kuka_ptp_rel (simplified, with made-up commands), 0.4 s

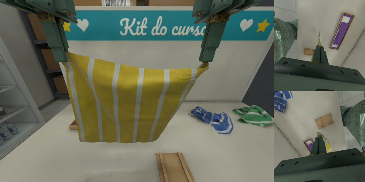R joints 162 25 -99 72 -117 160 -98, 472 -160 1209, 0 0 -100, -99 15 0, 2. L joints 169 24 -113 73 -98 147 -102, 470 169 1209, 0 0 -100, 100 1 0, 2. Torso joints 158. Base. Head 0 24. Camera 246 0 1222, 91 0 -41, 0 -100 0

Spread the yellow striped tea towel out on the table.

R: PTP_REL {A1 0.94, A2 -0.20, A3 -1.31, A4 -0.20, A5 1.94, A6 -1.26, A7 6.50}
R: GRIP(0.0)
L: PTP_REL {A1 0.01, A2 0.01, A3 0.05, A4 0.03, A5 -0.01, A6 -0.05, A7 0.07}
L: GRIP(0.0)
SET_torso({t1 -0.9})
